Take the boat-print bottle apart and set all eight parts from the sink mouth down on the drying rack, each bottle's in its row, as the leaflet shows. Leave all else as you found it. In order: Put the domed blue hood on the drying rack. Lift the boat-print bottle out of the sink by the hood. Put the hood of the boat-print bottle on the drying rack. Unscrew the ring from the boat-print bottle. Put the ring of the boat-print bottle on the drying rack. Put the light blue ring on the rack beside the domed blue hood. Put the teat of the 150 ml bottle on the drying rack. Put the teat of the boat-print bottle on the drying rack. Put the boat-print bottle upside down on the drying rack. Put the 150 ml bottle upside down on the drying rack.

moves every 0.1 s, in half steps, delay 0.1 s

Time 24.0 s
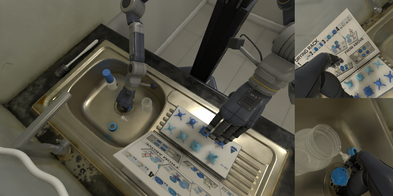C566 R471700331475597508467500405026t515518624i515573625m506545563r490542556l478542551e485624426 L555611286500600500567500575096t515512623i521394624m504394625r487393622l472396602e628614308

R503472503
R501472501
R501474501
R501470501
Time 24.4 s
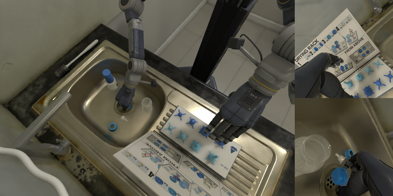C566 R471694331475597508467500405026t515518624i515573625m506545563r490542556l478542551e484622427 L555611286500600500567500575096t515512623i521394624m504394625r487393622l472396602e628614308

R503450503e483476502
R501430504e477468504
R502422506e477468504
R504420504
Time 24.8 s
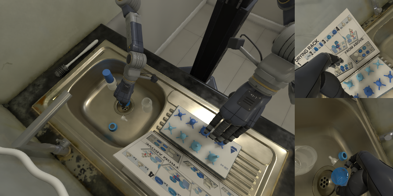C566 R471682331475597508467499405026t515518624i515573625m506545563r490542556l478542551e480618429 L555611286500600500567500575096t515512623i521394624m504394625r487393622l472396602e628614308

R504420504
R501422504
R501422504e482464497
R504420504e482460495
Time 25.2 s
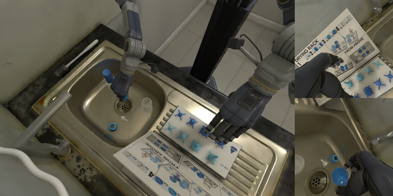C566 R472665332475597508467499405026t515518624i515573625m506545563r490542556l478542551e476612430 L555611286500600500567500575096t515512623i521394624m504394625r487393622l472396602e628614308

R504420504e483462493
R502430506e488468492
R501458504e493480495
hold
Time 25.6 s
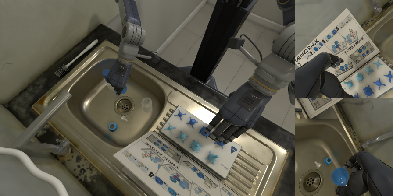C566 R472649333475597508467500405026t515518624i515573625m506545563r490542556l478542551e473604430 L555611286500600500567500575096t515512623i521394624m504394625r487393622l472396602e628614308

hold
R501500501
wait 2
Lr500502501
Li501500500m501500500r500525500l501510505
Li502500500m502500500r501555484l504540505
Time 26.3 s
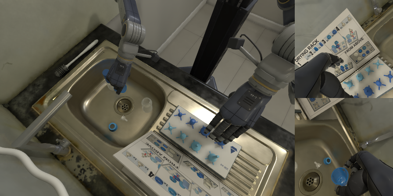C566 R472649333475597508467500405026t515518624i515573625m506545563r490542556l478542551e472603429 L555611286500600500567500575096t515512623i521394624m504394625r487393622l472396602e628614308

Li502500500r502558458l507562483
Lr502536447l506550456
Ll503522457
Ll500501478
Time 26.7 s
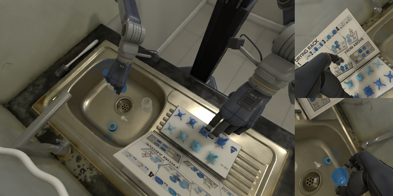C566 R472649333475597508467500405026t515518624i515573625m506545563r490542556l478542551e472603429 L555611286500600500567500575096t515512623i523394624m506394625r489459582l478459585e628614308

Lr500500496l500500494
R504496502500498503500 L500498503t500495501i500508501m500505500l500500496
R516490500501494513500 L494494508503502500500t500488501i500515501m500512500
R527486497500490524500 L489492512505504503500t500488501i501514500m500512500
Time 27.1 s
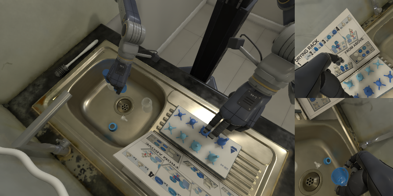C566 R472649332475596508468500405026t515518624i515573625m506545563r490542556l478542551e472603429 L555611286500600500567500575096t515511623i523397625m506395625r490460566l478462562e628614308

R531484496501488528500 L486490515505506503500t500487500i501511500m500512500
R531482496501488528500 L486490515505506503500t500488500i500505500m500512500
R530482498501488528500 L486490515507506502500t500494500i500506500m500510500
R528484499501488528500 L486490515507506502500t500495500m500505500
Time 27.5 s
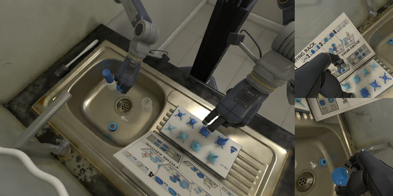C566 R477646332459591506475495403026t515518624i515573625m506545563r490542556l478542551e473601425 L552610288499600504569498572071t515496624i524413625m506409625r490460566l478461560e626613308

R530484498501488528500 L485490513505506503500t500495500e492490494
R530484498501488528500 L486492515505506503500t501484499i499507500m500506499r500500498l501499498e499486493
R530484498501488528500 L488492513507504502500t500496500i500503500m500503500r501500500l501500499e501484492
R528484499502488530500 L488490513507504502500t500503500i500499500m501500500r500500501e501484492
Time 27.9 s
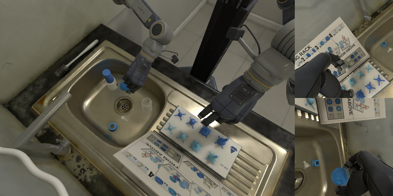C566 R483641330438578502487492401026t515518624i515573625m506545563r490542556l478542551e473599420 L548608291497600510573496568052t515485624i524419625m506418625r490460566l478461560e624611306

R528484499502488530500 L486490515507506502500r500500501l500500501
R528486499501486528500e508480469 L486490515505506503500m500498500
R528486499501486528500 L486492515505506503500
R528484499501488528500 L486492515507504502500
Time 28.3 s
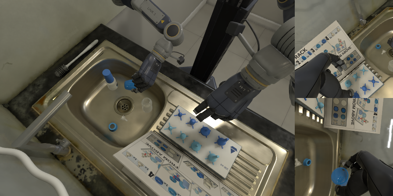C566 R488638329424565497497491400026t515518624i515573625m506545563r490542556l478542551e475595414 L546606293496599514575493566054t515487624i524418625m507418625r490460566l479461560e623608305

R528486499503488527500 L486490515508504503500
R527486497501488528500 L486490515507506505500
R527484497501488528500 L488490513505506503500
R526486499501488528500 L488490513507506502500
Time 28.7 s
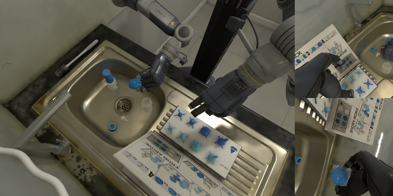C566 R494634328411545488510493401026t515518624i515573625m506545563r490542556l478542551e477593407 L542604297494598520578492562055t515488624i524418625m506418625r490460566l479461560e620607305

R527486500501488528500 L485490513507506502500
R527486500501488528500 L484492515505504503500
R527486500501488528500 L486490515505504503500
R526486499501488528500e516482473 L486490515505506503500
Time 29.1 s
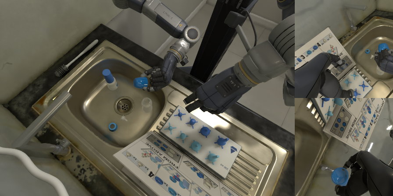C566 R499630327406527481519497402026t515518624i515573625m506545563r490542556l478542551e481590401 L539602299494597525581490558055t515488624i524418625m506418625r490460566l479461560e617607304

R526486499501488528500e516478473 L486490515505506503500
R524486500501488528500 L486492515507506502500
R524486500501488528500 L486492515507504502500
R524486500501488528500 L485492516507504502500
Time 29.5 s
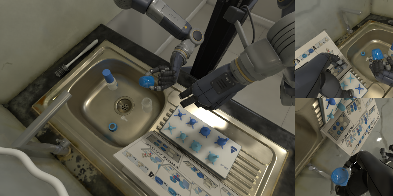C566 R505626326404504471529504404026t515518624i515573625m506545563r490542556l478542551e484587395 L536600302493595530583489554055t515488624i524418625m506418625r490460566l479461560e614606304

R524486500501488528500 L485490516505506503500
R524484500501488528500 L485490516505506503500
R524484500501488528500e506496492 L484492515505506503500
R524486500501488528500e501508499 L485492513507504502500
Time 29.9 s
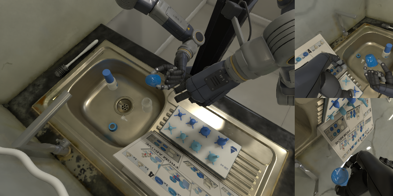C566 R511623325409484462536512408026t515518624i515573625m506545563r490542556l478542551e488584391 L532599305493593535586488550055t515488624i524418625m506418625r490460566l479461560e611605304

R524488500503488527500e500514503 L486490515507504502500
R521486500501488528500e497512505 L485490516505506503500
R521484500501486528500e495506507 L485492516505506503500
R521484500501486528500e492506509 L486492515505506503500
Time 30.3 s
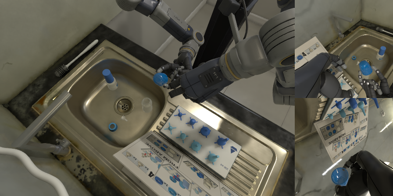C566 R516619324418466454541521411026t515518624i515573625m506545563r490542556l478542551e488586391 L529597308493591540588487546055t515488624i524418625m506418625r490460566l479461560e608604304

R521484500501488528500e492506509 L485490513505506503500
R521484500500488527500e494504508 L485490513507504502500
R523484499501486528500e489502512 L486490515507504502500
R520486498501488526500e488502513 L488492513505504503500
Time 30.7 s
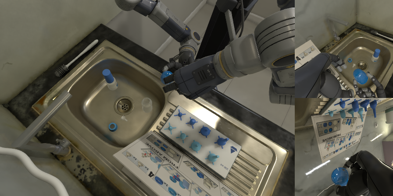C566 R521616323430453447544530415026t515518624i515573625m506545563r490542556l478542551e487587393 L526595310493590544590487542055t515488624i524418625m506418625r490460566l479461560e605604305

R511490501500494516500e494502508 L492494509
L500498506500502500500
L501500504
hold
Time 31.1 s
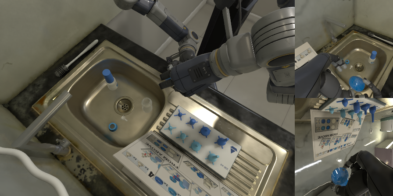C566 R525613322441443442544537418026t515518624i515573625m506545563r490542556l478542551e485588394 L524594312493588547591487540055t515488624i524418625m506418625r490460566l479461560e604603305

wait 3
L501498504
hold
L501498504
hold
hold
L501508507
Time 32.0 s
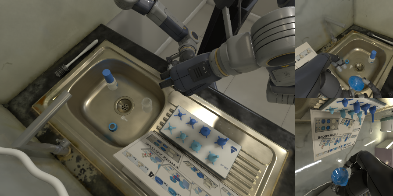C566 R525613322441443442544537418026t515518624i515573625m506545563r490542556l478542551e485587394 L524594312493588547591486539055t515488624i524418625m506418625r490460566l479461560e604603305

L501518513
L500522516
L499520514
L499522514
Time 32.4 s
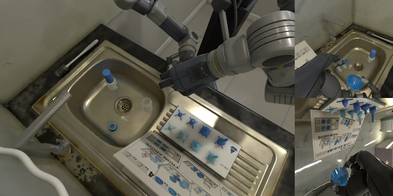C566 R525613322441443442544537418026t515518624i515573625m506545563r490542556l478542551e485587394 L524597314493588547591486539055t515488624i524418625m506418625r490460566l479461560e604606306

L499522514
L499522514e507514505
L499522517e507514505
L500522516e507516507
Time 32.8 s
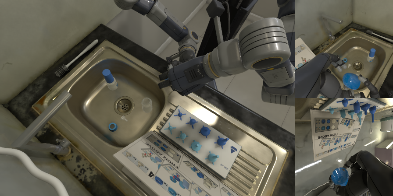C566 R525613322441443442544537418026t515518624i515573625m506545563r490542556l478542551e485588394 L524602316493588547591487539055t515488624i524418625m506418625r490460566l479461560e605610307

L499520514
R500500503 L499512508
hold
hold
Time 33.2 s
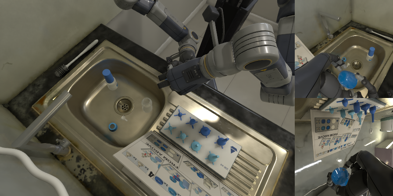C566 R525613322441443442544537418026t515518624i515573625m506545563r490542556l478542551e485587394 L523607319493588547591486539055t515488624i524418625m506418625r490460566l479461560e606613309

hold
Lt500494500i500505500m500505500
hold
Li500505500m500505500
Lt500496500i500505500m500505500
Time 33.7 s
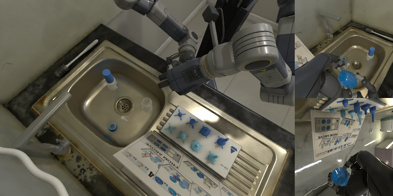C566 R524613322441443442544537418026t515518624i515573625m506545563r490542556l478542551e485587394 L523607319493588547591486539048t515484624i524422625m506421625r490460566l479461560e606613309

Lt500496500i500505500m500505500
Li500505500m500505500
Lt500496500i500505500m500499500
Lt499500500i500499500
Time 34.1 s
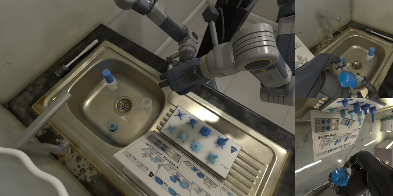C566 R525613322441443442544537418026t515518624i515573625m506545563r490542556l478542551e485588394 L523607319493588547591487539038t515480624i524427625m506426625r490460566l479461560e606613309

Lt500497499i500501499m500503499l500500499
Lt500493499i499504499m500506499r500500497l501500497
Lt500496500i500503500m500504500
Lt500496500r500500497l501500497
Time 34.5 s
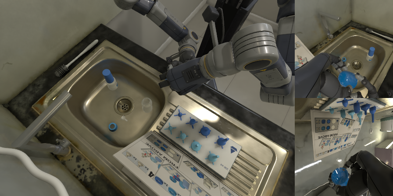C566 R525613322441443442544537418026t515518624i515573625m506545563r490542556l478542551e485588394 L523607319493588547591486539037t515479624i524428625m506427625r490460564l479461558e606613309

Lt500494499i500503500m500503499r500500497l500500498
Lt500493498i499504499r500500497l500500498
Lm500504498r500500497l500499498
Rt501507499i501494499 Lt500492499i499505499m500506499r500500497l501499498
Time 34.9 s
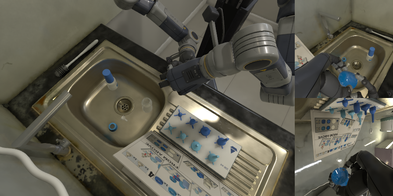C566 R525613322441443442544537418026t515518624i515573625m506545563r490542556l478542551e485588394 L523607319493588547591486539036t515478624i524428625m506426625r490460560l479461555e606613309

Rt500499500i500499500 Ll501499498
Rt500498500i500501500 Lr500499498l500499498
Rt500497500i500502500
Rt500497500i500504500
Rt500493500i500508500m500499503r500499502l500499501 Lr500499499l500499499
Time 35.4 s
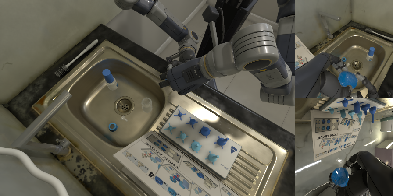C566 R525613322441443442544537418029t515516624i515575625m506545563r490542556l478542551e485588394 L523607319493588547591486539036t515479625i524429625m506427625r490459558l479459552e606613309

Rt500493500i500509500m500499507r501497503l500500503
Rm500498507r500499506l500499503
Rm500500506r500499504l501497504 Lr499499499
Rm500500505l501498505
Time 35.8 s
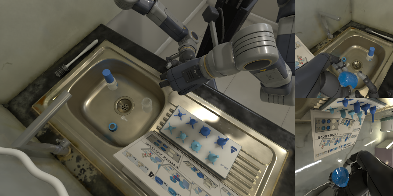C566 R524613322441443442544537418040t515509624i515584625m506543569r490540559l478541554e485587394 L523607319493588547591486539036t515479625i524429625m506427625r490458557l478458551e606613309

Rr500500502
Rr500500502
Rr500500502l500500502
Rr500500502
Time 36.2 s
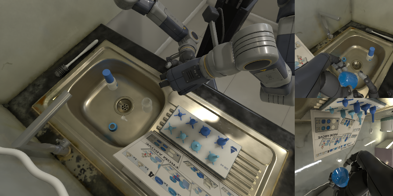C566 R524613322441443442544537418041t515508624i515585625m506543574r490540563l478539558e485587394 L523607319493588547591486539036t515479625i524429625m506427625r490458556l478458551e606613309

Rr500500502
R500500503r500500502l501500500 L501492499
R501504504 L502478493
R500506506 L502468487
R501506507 L502466485
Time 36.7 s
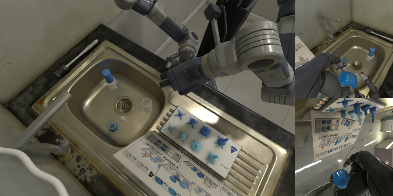C566 R524614323441443442544537418041t515508624i515585625m506543574r490540566l479539560e485588394 L523604317493588547591486539036t515479625i524429625m506427625r490458556l478458551e606611308

R496506511499502493500 L505478485
R490504519500506482500 L511496482494498500500
R486502523500510473500 L515510481490496498500
R484502525500512470500 L515514484489496496500
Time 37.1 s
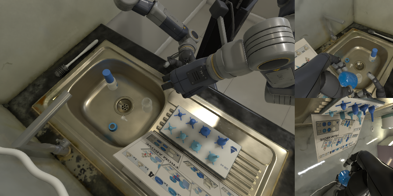C566 R523615325434449444545533417041t515508624i515585625m506543574r490540566l479539560e485590396 L525601313493589544590487541036t515479625i524429625m506427625r490458556l478458551e606608306

R483502523499512469500 L515514484489496496500
R482504524499512469500 L514514482489498496500
R482504524500510470500 L512514481490498495500
R482502524500510470500e493514519 L514512480490496495500
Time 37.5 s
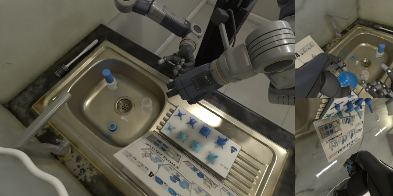C566 R518617330420466451544523413041t515508624i515585625m506543574r490540566l479539560e483595400 L528604308494593537589488544036t515479625i524429625m506427625r490458556l478458551e609609306

R482502524499512469500 L515512481490496498500
R484502525499512469500 L517514483490498498500
R482502524500512470500 L515514481489498496500
R480502523500510470500 L514514482489496496500
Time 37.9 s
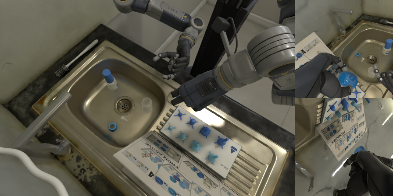C566 R514618335410486458541513410041t515508624i515585625m506543574r490540566l479539560e481599405 L531608303496595530588489547036t515479625i524429625m506428625r490458556l478458551e612610306

R480502523500510470500 L514514482490496498500
R482502524500512470500 L514514482490498498500e518502500
R482502524500512470500 L514512482489498496500
R480504523500512470500 L515512481489496496500
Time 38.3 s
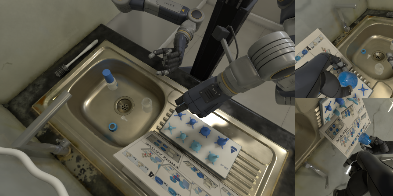C566 R510620340407505464536505407041t515508624i515585625m506543574r490540566l479539560e478603412 L534611299497597524587491549036t515479625i524429625m506428625r490458556l478458551e616611306

R480502523499512472500 L515514481490496498500
R479502524498512470500 L514514482490498498500
R479502524499510469500e491510538 L514514482489498496500
R480502523500510470500 L514514482489496496500
